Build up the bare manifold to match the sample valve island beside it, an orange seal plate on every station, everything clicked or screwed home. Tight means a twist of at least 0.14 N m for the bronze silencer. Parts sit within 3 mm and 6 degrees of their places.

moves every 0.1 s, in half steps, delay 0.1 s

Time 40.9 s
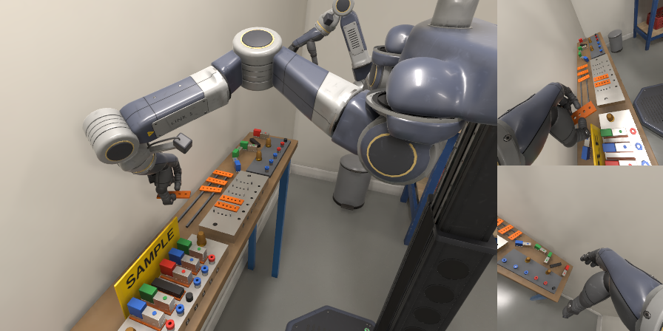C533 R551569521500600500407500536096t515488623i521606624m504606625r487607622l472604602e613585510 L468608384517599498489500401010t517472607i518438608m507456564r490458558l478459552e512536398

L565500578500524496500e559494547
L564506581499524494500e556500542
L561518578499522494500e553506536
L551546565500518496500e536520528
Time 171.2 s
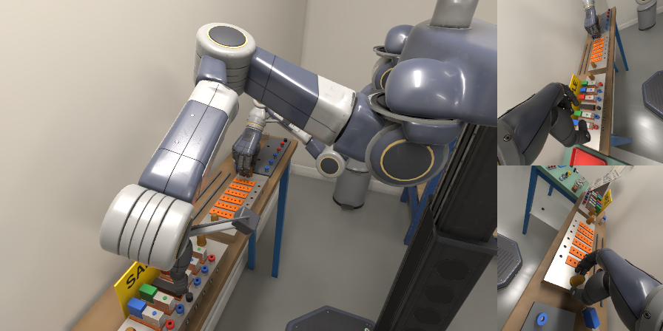C533 R507640459499600500459500409030t515524625i523569625m507569626r490540566l479539559e571624452 L478606327500600500525500403018t517477606i517430607m506456574r490460566l479461560e495532369

R500498500500452500500e492480574
R503500501500450500500e496474585
R503500501500450500500e492466583
R504500500500450500500e486462572
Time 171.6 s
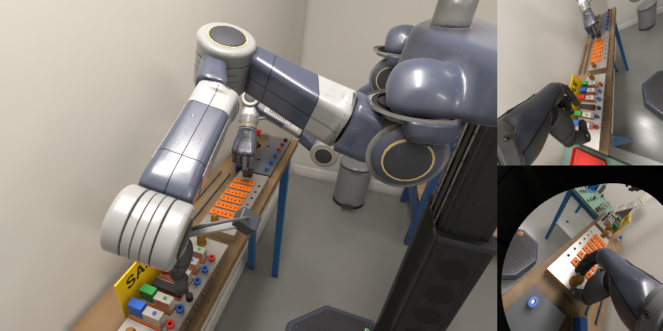C533 R506640459499600500496500400030t515524625i523569625m507569626r490540566l479539559e570619469 L478606327500600500525500403018t517477606i517430607m506456574r490460566l479461560e495532369

R504500500499466498500
Re492488518
R503498498500498500500
R502498499
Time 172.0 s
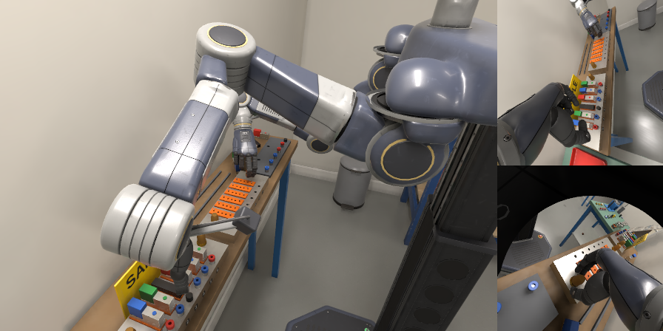C533 R507640459500600500516500401030t515524625i523569625m507569626r490540566l479539559e568615475 L478606327500600500525500403018t517477606i517430607m506456574r490460566l479461560e495532369

Rt500503500i500497500m500496500
Rt500506500i500495500m500494500
R503500501i500495500m500494500e502496508
R503502501t500505500i500495500m500494500e502494512
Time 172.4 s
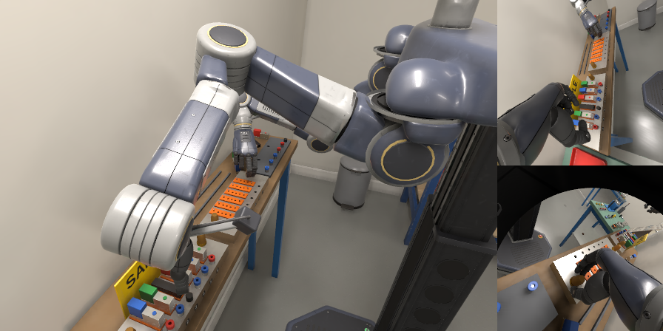C533 R506640459500600500516500401022t515528625i523565626m507565626r490540566l479539559e569615476 L478606327500600500525500403018t517477606i517430607m506456574r490460566l479461560e495532369

R503502501t500505500i500495500m500494500e501494511
R503502501t500501500i500495500m500494500e501494511
R503502501498502501500i500494500m500499499e503496510
R503504501500536500500t500505499i500498499m499496498e527518494
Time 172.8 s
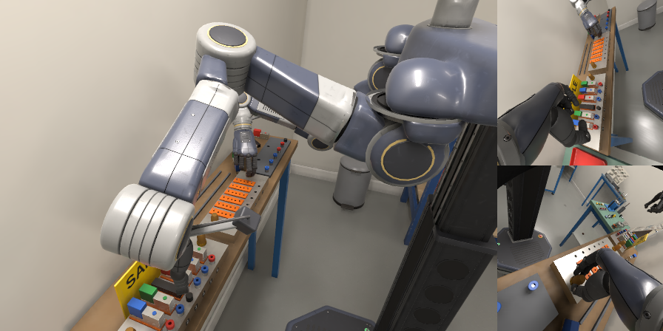C533 R506641459500600500516500401016t515530625i524560626m507561627r490540566l479539559e569614478 L478606327500600500525500403018t517477606i517430607m506456574r490460566l479461560e495532369

R503504501500580500500t501511497i500497498m499494497r500500499l500500499
R501502502500602500500t501516495i499496498m499492497r500500497l500500497
R503500501500608500500t502517495i499494498m500491497l501500497
R503500501500608500500m500490496r500500497
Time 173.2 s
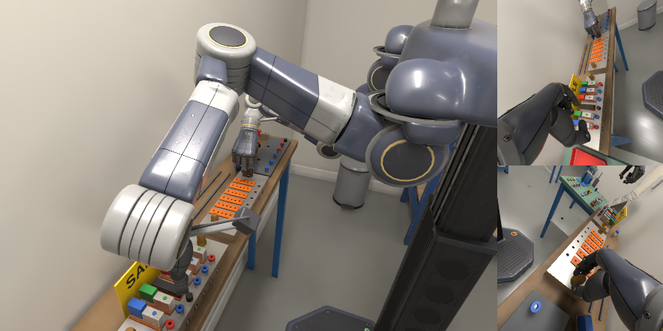C533 R506641459500600500458500409013t515531624i524560625m506561626r490540564l479539558e583624468 L478606327500600500525500403018t517477606i517430607m506456574r490460566l479461560e495532369

R503500501500608500500r500500497l501501497
R503500501502608499500
R503500501502608499500r500500497l500500498
R503500501502608499500i498494498r500500497l500500498
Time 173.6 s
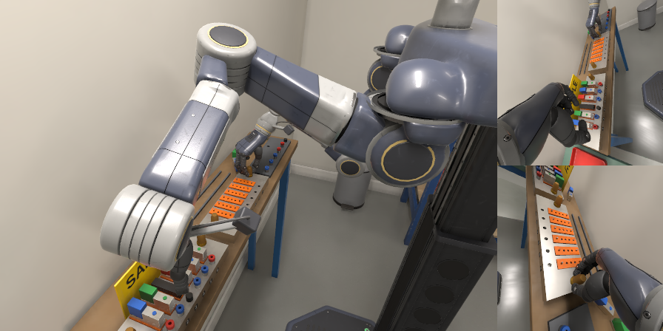C533 R506641458501600500405500469013t515532625i524559625m506561626r490540560l479540554e595630452 L478606327500600500525500403018t517477606i517430607m506456574r490460566l479461560e495532369

R503500501500608500500
R503500501500606500500
R503500501502604499500r499501499l500501499
R503502501502604499500
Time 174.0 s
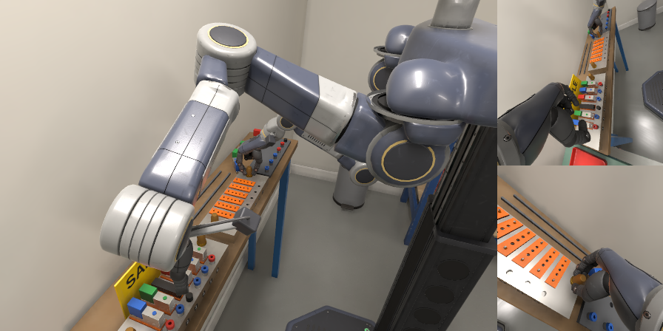C533 R506641458500600499412501548013t515532625i524560625m506561626r491540558l479540553e595630450 L478606327500600500525500403018t517477606i517430607m506456574r490460566l479461560e495532369

R503502501500604500500
R503500501500582500500r500501499l500501499e430484526
R504500502500552500500t503514496
R504500502499532498500t505511497i499496499m499491496r500501499
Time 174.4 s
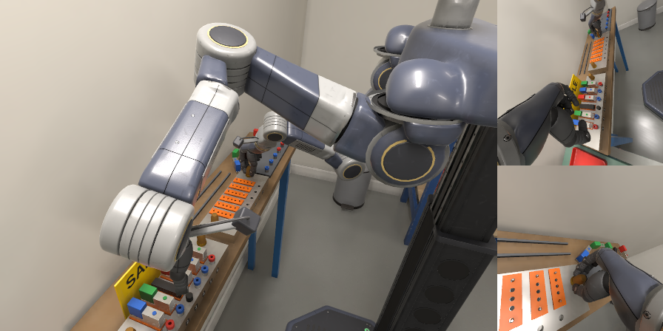C533 R506641458500600500461499592013t512532624i524559625m507561626r490541557l478541552e582627454 L478606327500600500525500403018t517477606i517430607m506456574r490460566l479461560e495532369

R505500501499526498500t507513496m499491496r500502499
R503498501501494502500t507514496i499495498m499490496
Rm500491497
R501498502498494501500i499493498m500492497
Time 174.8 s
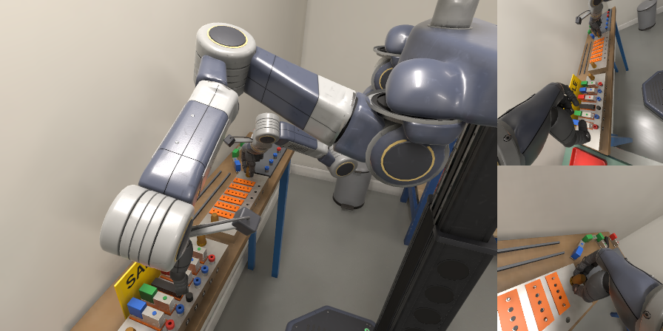C533 R506641459499600501467499594013t514532624i524560625m506560626r490543556l478541551e582627454 L478606327500600500525500403018t517477606i517430607m506456574r490460566l479461560e495532369

R500498500
hold
Rt503510497i499495498m500495497
Rt501503499i499499499m500498499
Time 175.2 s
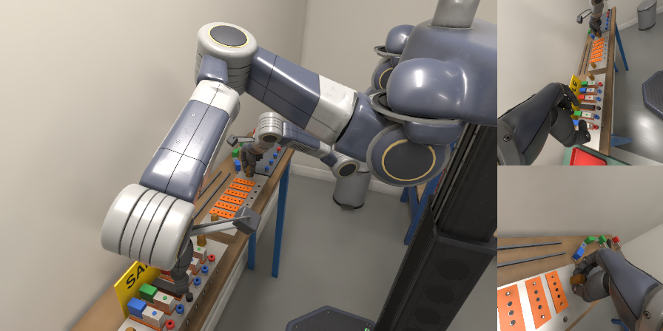C533 R506641459500600500467500594013t514531624i524560625m506560626r490543556l478541551e582627454 L478606327500600500525500403018t517477606i517430607m506456574r490460566l479461560e495532369

R499496498t500499500i500501500m500501500
R499494498t500498500i500503500m500502500
R500494500501490502500t501497500i500504500m500504500
R502498499500456500500t501496500i500505500m500505500
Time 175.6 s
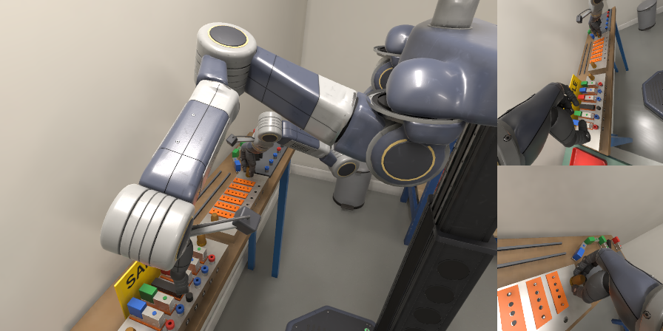C533 R506640459499600500464499593019t514528625i524563625m506562626r490543556l478541551e582627454 L478606327500600500525500403018t517477606i517430607m506456574r490460566l479461560e495532369

R504500500500422500500t501493500i500507500m500509500r500499502l500499504
R505500501500406500500t501496500m500507499r500498506l500499503
R505498501500404500500m500504499r500499504l501498506
R503498501501404502500r500497504l501499504
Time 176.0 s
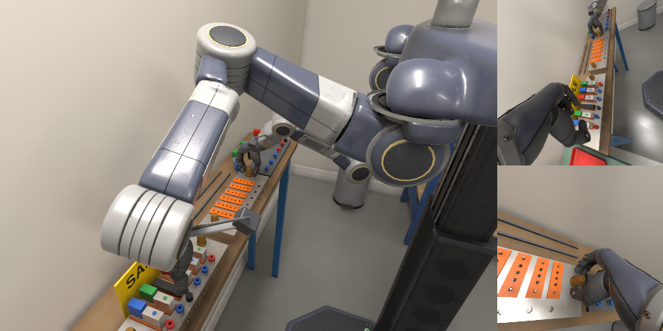C533 R506640458501600500414501552031t515523625i524569625m506570625r490541561l478540555e596630450 L478606327500600500525500403018t517477606i517430607m506456574r490460566l479461560e495532369

R501498502499414503500m500499500r500498504l500500503
R501498502499450503500l500500502
hold
R502500499500498500500r500501501
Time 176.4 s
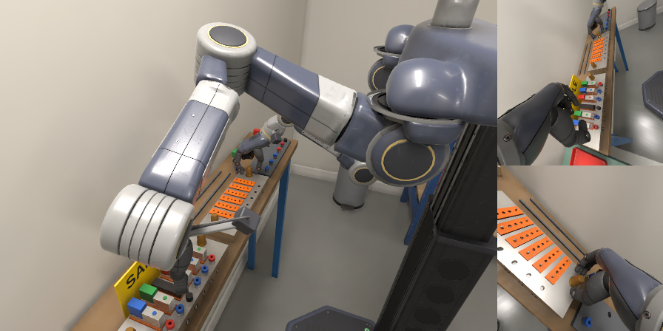C533 R506640459499600500401499514031t515523625i524570625m506570625r490539564l479539559e598630449 L478606327500600500525500403018t517477606i517430607m506456574r490460566l479461560e495532369

Rr500501501l500500501
R503500501t500506500i499495500m500495500r500501502
R503508501
R501514502i500495500m500495500
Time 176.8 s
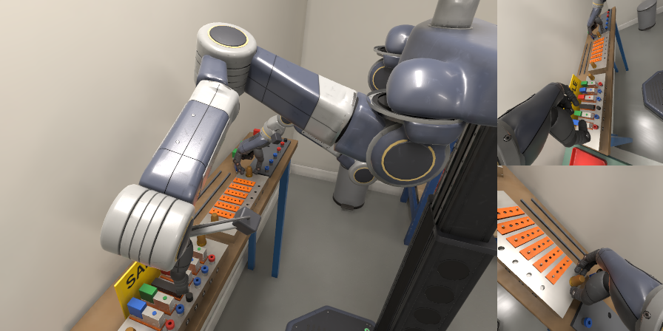C533 R506641459499600500401499514023t515527625i524566625m506566625r490540566l478539560e598630448 L478606327500600500525500403018t517477606i517430607m506456574r490460566l479461560e495532369

Rt500505500i500495500m500495500
Rt499500500i500495500m500495500
Rt500500499i500495500m500495500
R501502502t500503499i500499500m500499500
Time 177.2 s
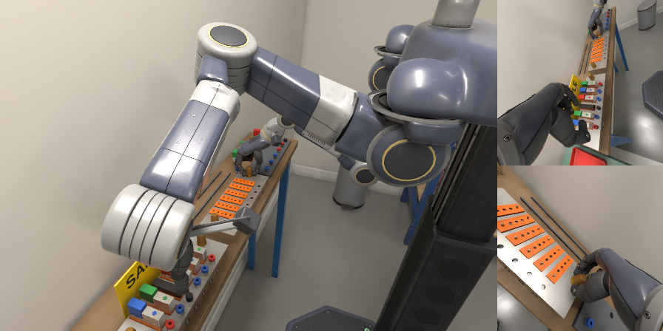C533 R506642459499600500401499514019t515527625i524561626m506561626r490540566l478539560e598630448 L478606327500600500525500403018t517477606i517430607m506456574r490460566l479461560e495532369

Rt501516496i499495498m500495497r500500498l501500499
Rt502529491i498490496m499490495r500500497l501500497
Rt503535486i497485494m499486493
Rr500500497l501500497
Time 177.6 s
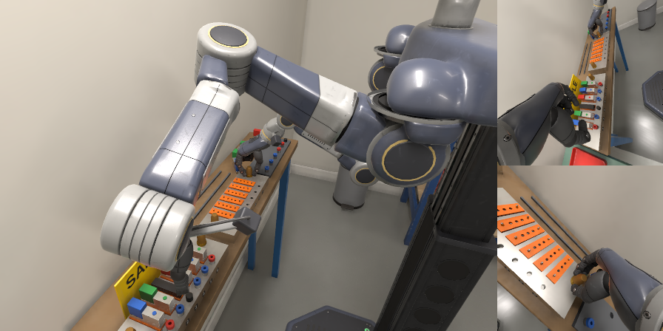C533 R506642459500600500401500514014t515531624i524561625m506560625r490540564l479540557e598630448 L478606327500600500525500403018t517477606i517430607m506456574r490460566l479461560e495532369

Ri498484494r500500497
Ri498484494m500485493r500500497l500500498
R499502503500504500500r500500497l500500498
R500502500500518500500t502526490i497489496m499488494r500500497l500500498
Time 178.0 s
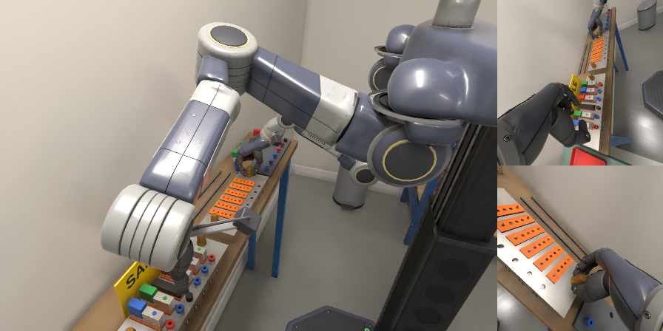C533 R506642459500600500401500515013t516531624i525559625m507560625r491540560l479540555e598630448 L478606327500600500525500403018t517477606i517430607m506456574r490460566l479461560e495532369

R500502500500530500500
R500504500500536500500t503527490r499501498l500501498
R501504502500540500500t505523492i498491497m500489495
R502504503500540500500
